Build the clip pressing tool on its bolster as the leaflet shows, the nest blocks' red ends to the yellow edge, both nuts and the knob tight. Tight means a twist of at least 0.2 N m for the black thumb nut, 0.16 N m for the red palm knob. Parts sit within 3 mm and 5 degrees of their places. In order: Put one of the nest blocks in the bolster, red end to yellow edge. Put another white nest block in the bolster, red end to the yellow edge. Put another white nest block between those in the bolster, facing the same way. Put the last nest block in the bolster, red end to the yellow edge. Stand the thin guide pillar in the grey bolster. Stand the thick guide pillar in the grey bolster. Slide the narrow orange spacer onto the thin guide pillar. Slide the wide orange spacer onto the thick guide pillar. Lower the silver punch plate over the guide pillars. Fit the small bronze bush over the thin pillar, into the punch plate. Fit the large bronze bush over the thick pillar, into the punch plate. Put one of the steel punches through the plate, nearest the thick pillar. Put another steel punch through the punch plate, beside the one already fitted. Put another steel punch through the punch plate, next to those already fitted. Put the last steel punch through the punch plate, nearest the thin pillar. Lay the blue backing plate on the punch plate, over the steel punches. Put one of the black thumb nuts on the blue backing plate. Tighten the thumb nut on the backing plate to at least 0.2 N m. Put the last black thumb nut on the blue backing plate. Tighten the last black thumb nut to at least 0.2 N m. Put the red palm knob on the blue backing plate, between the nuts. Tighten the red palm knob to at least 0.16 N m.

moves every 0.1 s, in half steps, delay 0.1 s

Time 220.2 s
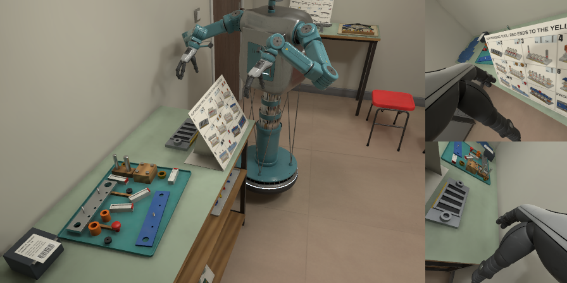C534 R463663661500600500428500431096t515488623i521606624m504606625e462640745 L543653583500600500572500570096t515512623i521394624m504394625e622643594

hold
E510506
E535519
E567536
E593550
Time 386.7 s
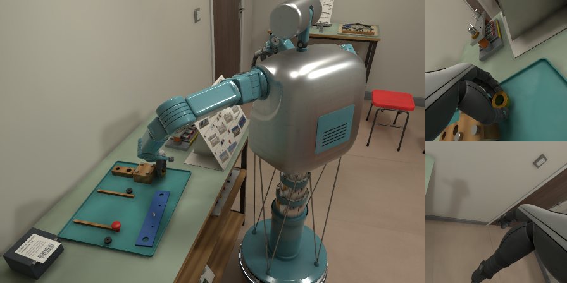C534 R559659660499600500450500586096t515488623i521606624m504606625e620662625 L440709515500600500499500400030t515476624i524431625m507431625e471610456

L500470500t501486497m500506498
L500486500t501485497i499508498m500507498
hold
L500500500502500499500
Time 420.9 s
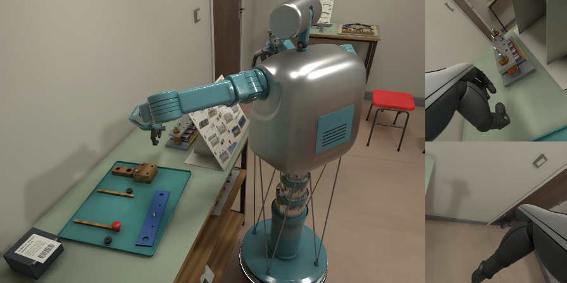C534 R559659660499600500450500586096t515488623i521606624m504606625e620663626 L433693543500600504492504400013t518473607i517433608m506457574e461610468

L439534398500460500500e522496469
L443532400501462502500e522508469
L447528405501464502500e520514473
L457524423500470500500e516518478
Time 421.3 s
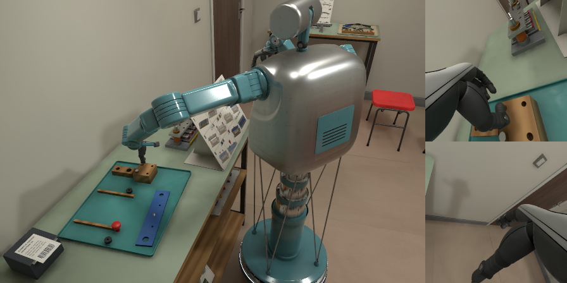C534 R559660660499600500450500586096t515488623i521606624m504606625e620663626 L420700521498600505521505402013t518473607i517433608m506457574e466609461

L472520447500480500500e511520485
L486510473500490500500
L496504491
hold
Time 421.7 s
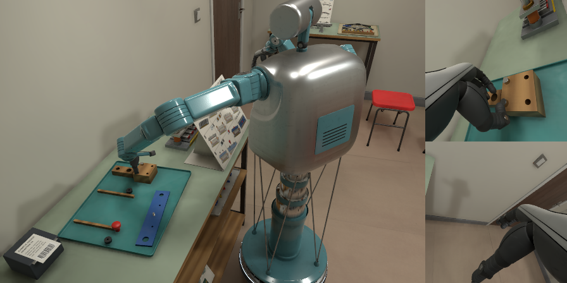C534 R559659660499600500450499586096t515488623i521606624m504606625e620663626 L415703511498600505533506406013t518473607i517433608m506457574e469612458

hold
L498512501
L500524503500498500500e495520503
L500526503e497522502
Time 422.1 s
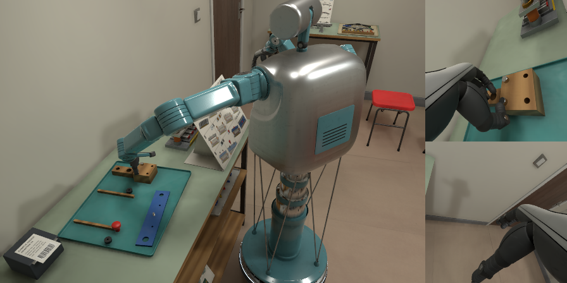C534 R559659660499600500450499586096t515488623i521606624m504606625e620663626 L415705511498600505533505406013t518473607i517433608m506457574e468613459

L500522503498500501500e495512506
L500512500e497506502
hold
hold
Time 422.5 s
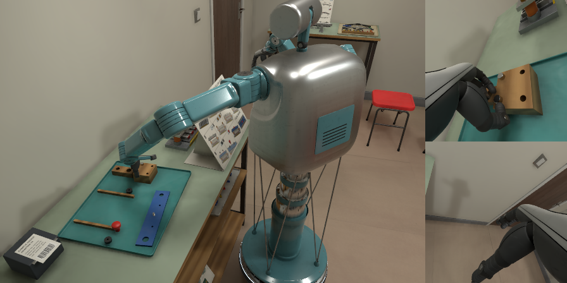C534 R559659660499600500450499586096t515488623i521606624m504606625e620663626 L414709512498600504534505406013t518473606i517433608m506457574e468616459

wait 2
L500502500
Lt499501500
L501502502
hold
L500502500
Li500500499
Lt500498501i500503500
Lt501496501i501505500
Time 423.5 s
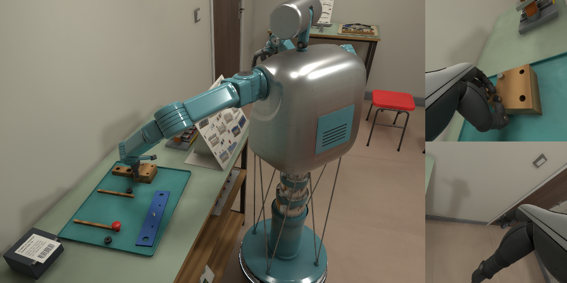C534 R559659660499600500450499586096t515488623i521606624m504606625e620663626 L415709512498600504534505406013t517473606i517433608m506457574e468616459

L500502500
Lt501497500i501505500
Lt500498500i500505500
Lt500498500i500505500
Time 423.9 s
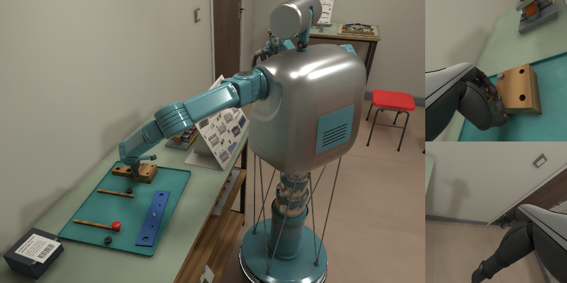C534 R559659660499600500450499586096t515488623i521606624m504606625e620663626 L415709512498600504534505406006t518469606i518439608m506457574e468616459

Lt500500501i500505500
Lt500501500i500501499
Lt500498499i500502498m500500499
Lt501495498i501504497m500500497
Lt501494498i501505497
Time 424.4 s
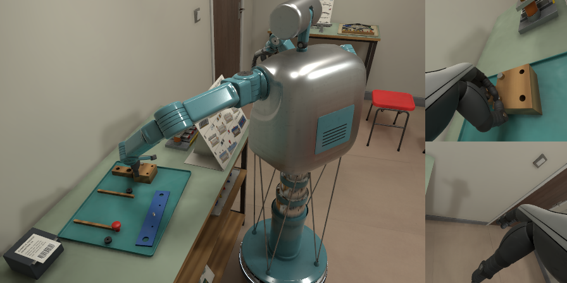C534 R559659660499600500450499586096t515488623i521606624m504606625e620663626 L415709512498600504534505406005t517469606i518442608m506457574e468616459

Li501507497m500500497
Lm500500497
Lm500500497
Lm500500497
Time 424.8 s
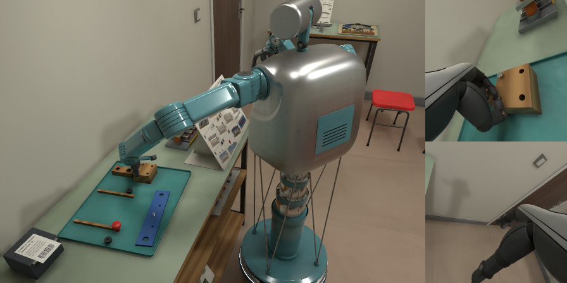C534 R559659660499600500450499586096t515488623i521606624m504606625e620663626 L415709512498600504534505406003t518467606i518442608m506457570e468616459

hold
L501500502t500495498m500500497
L501498502
L501496502m500500497
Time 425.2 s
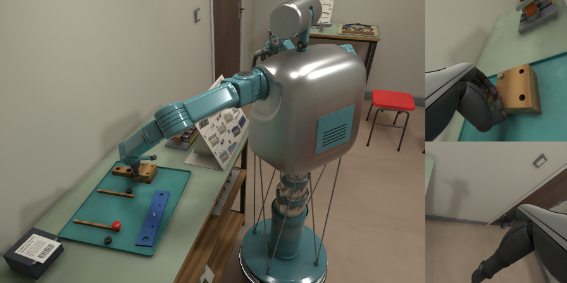C534 R559659660499600500450499586096t515488623i521606624m504606625e620663626 L415709512498600504534505406003t518467606i518442608m507457566e468616459

L500490503e506504491
L500478503e510498490
L501464502t501495497m500499499e512488486
L500456500e512480486
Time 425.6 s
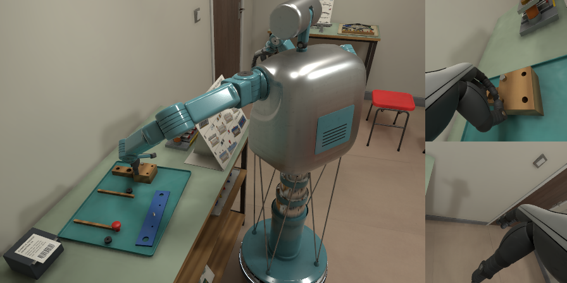C534 R559659660499600500450499586096t515488623i521606624m504606625e620663626 L415704512498600504534505406003t517467606i518442608m507456564e470615457

L500456500e509476491
L500458500e509478491
L500464500
L500478500
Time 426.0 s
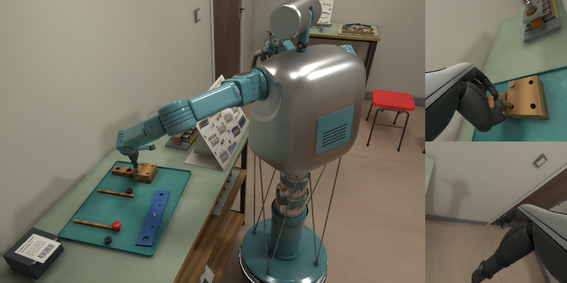C534 R559659660499600500450499586096t515488623i521606624m504606625e620663626 L415696512498600504534505406003t518467606i518442608m507456563e472611455

hold
hold
L513492525500516500500
L530484552500536500500
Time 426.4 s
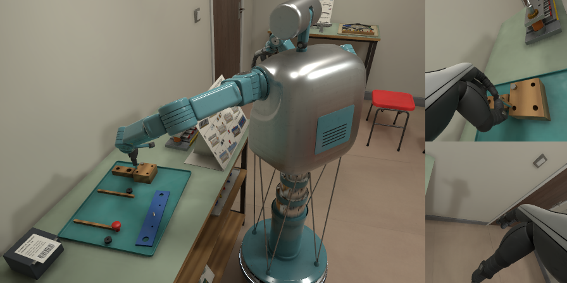C534 R559660660499600500450500586096t515488623i521606624m504606625e620663626 L415695512498600504533505406003t518467606i518442608m507456563e472610454

L547476579497554500500
L557468597497568500500
L564464607497574500500
L567464607499574498500
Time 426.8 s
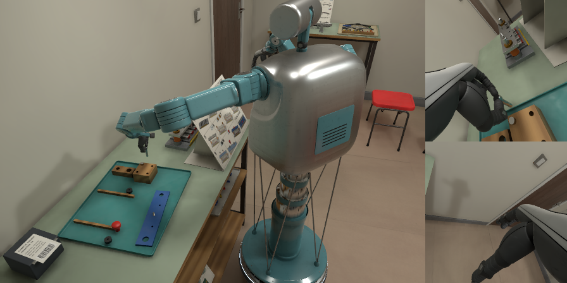C534 R559659660499600500450499586096t515488623i521606624m504606625e620663626 L426689530499600503490503401003t518467606i518442608m507456563e468611459

L569466610499574498500
L571466609499576498500
L568466609499576498500
L567468607499574498500
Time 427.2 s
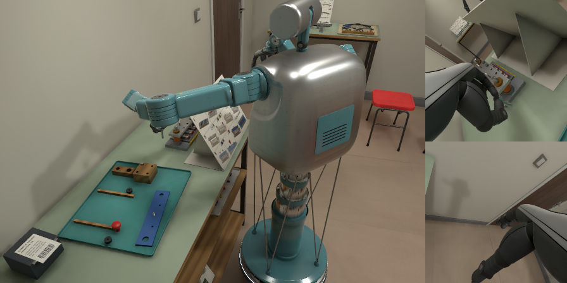C534 R559659660499600500450499586096t515488623i521606624m504606625e620663626 L441681553501600502439502421003t518467606i518442608m507456563e458615474

L565474608500574497500e464518632
L564486609500574497500e477514642
L561514606500572497500e492520651
L559542596500566497500e508528649
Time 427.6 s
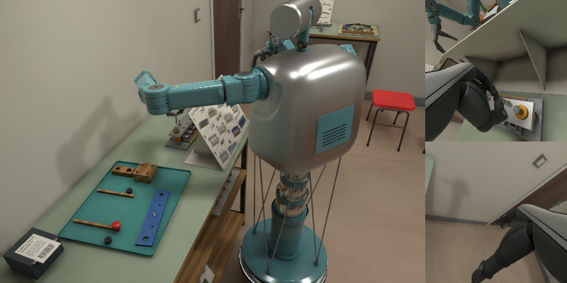C534 R559659660499600500450499586096t515488623i521606624m504606625e620663626 L455677576504600501406504465003t518467606i518442608m507456563e451619501

L548544577502552499500e517526620
L534532554502536499500e520518586
L518516529501520502500
hold
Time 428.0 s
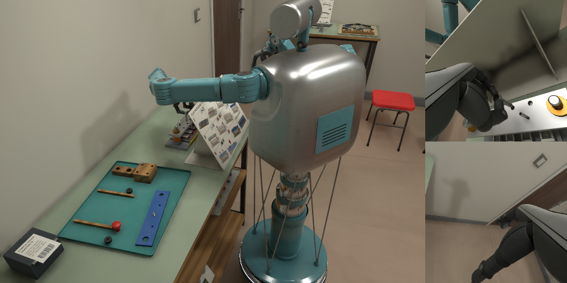C534 R559660660499600500450500586096t515488623i521606624m504606625e620663626 L464685591505600499400505500003t518467606i518442608m507456563e453624528

hold
hold
hold
L500500500
L500506500
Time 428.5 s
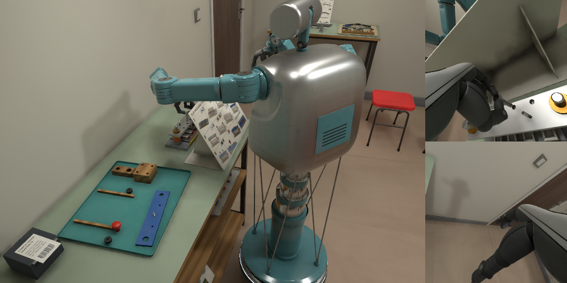C534 R559659660499600500450500586096t515488623i521606624m504606625e620663626 L464685591504600500400504501003t518467606i518442608m507456563e454624530

L500518500503500500500
L500524500504500502500
L502522499
L502516499
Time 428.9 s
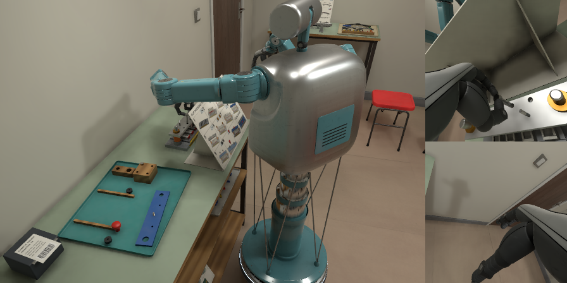C534 R559660660499600500450500586096t515488623i521606624m504606625e620663626 L464688591504600501400504501003t518467606i518442608m507456563e454626529

L501508502
hold
hold
hold
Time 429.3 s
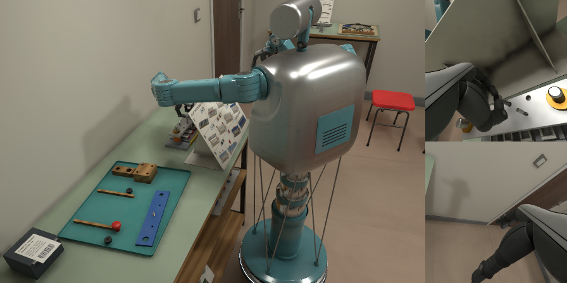C534 R559659660499600500450500586096t515488623i521606624m504606625e620663626 L464691591503600501400503501003t518467606i518442608m507456563e454627529

L500518500
L500536500
L500540500
L501534502
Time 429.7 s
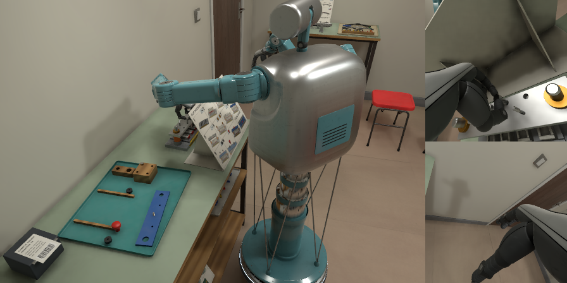C534 R559659660499600500450499586096t515488623i521606624m504606625e620663626 L464694591503600501400503501003t518467606i518442608m507456563e455629530

L501520502
L501506502
hold
hold
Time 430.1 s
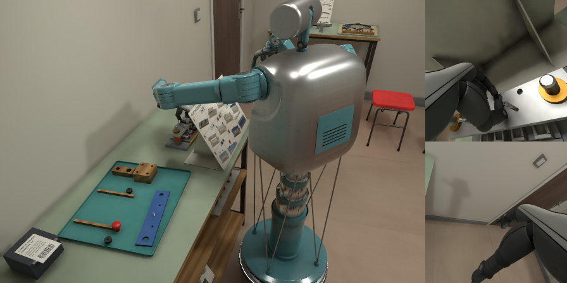C534 R559659660499600500450499586096t515488623i521606624m504606625e620663626 L464699591503600501400503501003t518467606i518442608m507456563e456631531

Lt500497499i501503499
Lt499500500i500501500
Lt500501500i500499500
Lt500502500i500498500
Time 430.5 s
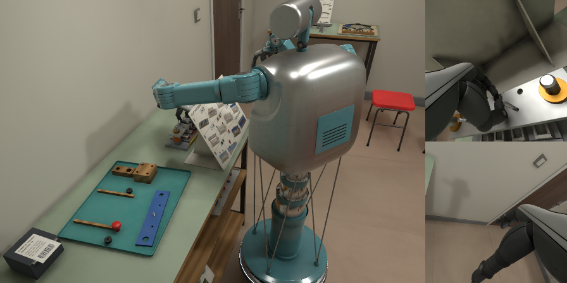C534 R559659660499600500450499586096t515488623i521606624m504606625e620663626 L464699592503600502400503501004t518467607i518441608m507456563e456631531

Lt500503500i500498499
Lt500503501i500497500
Lt499507501i499493500m500501504
Li499494500m500501507
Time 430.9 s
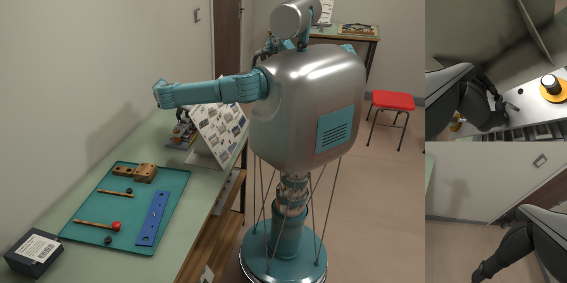C534 R559659660499600500450499586096t515488623i521606624m504606625e620663626 L464699592503600501400503501009t518470607i518438608m507456563e456631531

Lt498506500m500501507
Lm500500506
L500488500t499502499m500500504
L498466501
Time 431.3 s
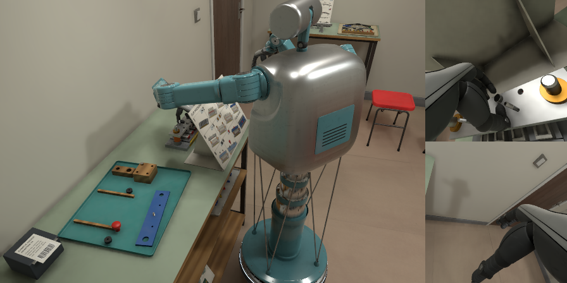C534 R559660660499600500450500586096t515488623i521606624m504606625e620663626 L464698592503600501400503501017t517477607i517433608m507457573e456631531

L494444495500496500500t500497500
L490432485500486500500t501496500m500499501e482464464
L475446461499466498500e478466428
L450476430499440498500e480478379
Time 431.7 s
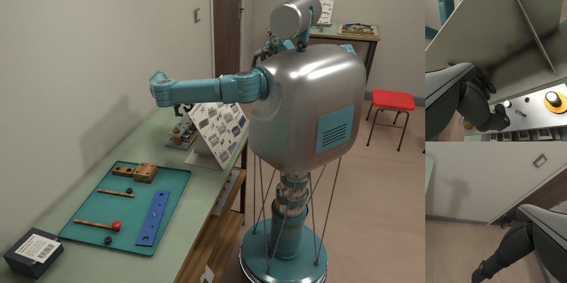C534 R559660660499600500450500586096t515488623i521606624m504606625e620663626 L462687590503600502400503493014t517474606i517433608m507457574e453626527

L436498408500420500500e489482348
L433508400500414500500e504480347
L435516399500414500500
L435524399500414500500
